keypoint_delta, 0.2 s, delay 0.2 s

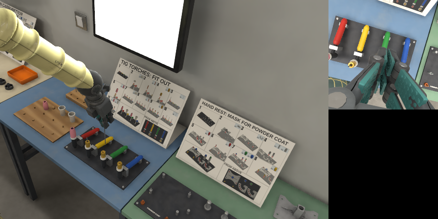R -149 777 821, 18 95 26, 82 0 -58, 2. Base. Camera 1026, 6 64 76, 100 -10 0

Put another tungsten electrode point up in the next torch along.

R494504470503500497496500502 B500500500
